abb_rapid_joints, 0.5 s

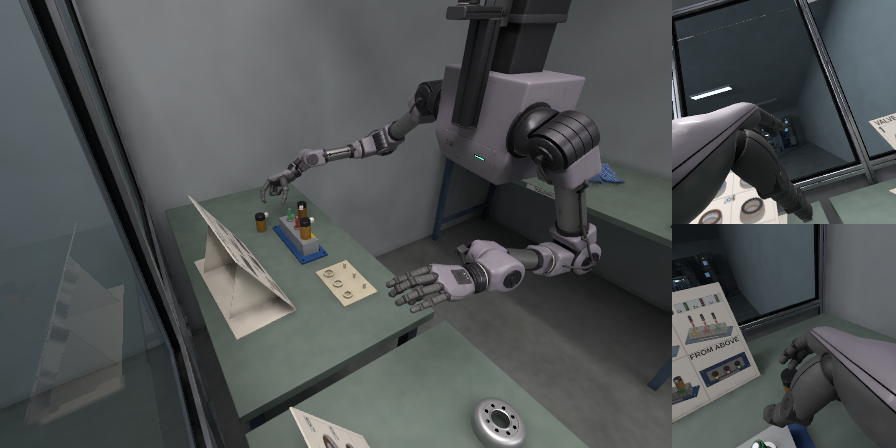R joints -3 49 89 67 -33 37, 533 -501 142, 38 59 -71, 85 -53 1, 62, tips 15 8 125, 24 85 126, 5 85 125, -11 40 66, -27 37 59. L joints -31 6 138 0 -17 24, 411 263 280, 78 -24 -58, -62 -22 -75, 96, tips 15 12 123, 26 -105 124, 5 -106 125, -16 -106 122, -40 -102 103. Torso joints 588. Base. Camera 730 685 786, -31 -78 -54, -93 37 0
T_ROB_R: MoveAbsJ [-2.7,49.3,89.0,67.2,-32.5,36.9], vmax, fine, tool0;
T_ROB_R: g_MoveTo 62.0;
T_ROB_R: Set_thumb [15.0,8.3,124.6];
T_ROB_R: Set_index [24.0,85.2,125.5];
T_ROB_R: Set_middle [5.0,85.2,125.4];
T_ROB_R: Set_ring [-11.3,40.3,66.0];
T_ROB_R: Set_little [-27.0,37.5,59.5];
T_ROB_L: MoveAbsJ [-31.4,6.3,138.3,-0.2,-17.1,24.3], vmax, fine, tool0;
T_ROB_L: g_MoveTo 96.0;
T_ROB_L: Set_thumb [15.0,12.0,123.1];
T_ROB_L: Set_index [25.9,-105.4,124.4];
T_ROB_L: Set_middle [5.0,-106.2,125.3];
T_ROB_L: Set_ring [-16.1,-106.3,121.7];
T_ROB_L: Set_little [-39.7,-102.0,103.2];
Set_torso [588.3];
Set_base [0.0,0.0,0.0];

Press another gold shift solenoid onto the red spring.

T_ROB_R: MoveAbsJ [-1.5,39.8,83.0,32.4,-25.8,69.9], vmax, fine, tool0;
T_ROB_R: g_MoveTo 62.4;
T_ROB_R: Set_thumb [15.1,9.1,124.6];
T_ROB_R: Set_index [24.0,85.5,125.5];
T_ROB_R: Set_middle [5.0,85.2,125.5];
T_ROB_R: Set_ring [-11.3,40.3,66.1];
T_ROB_R: Set_little [-27.2,37.2,58.8];
T_ROB_L: MoveAbsJ [-31.4,6.3,138.3,-0.4,-17.1,24.4], vmax, fine, tool0;
Set_base [-0.1,0.1,0.0];
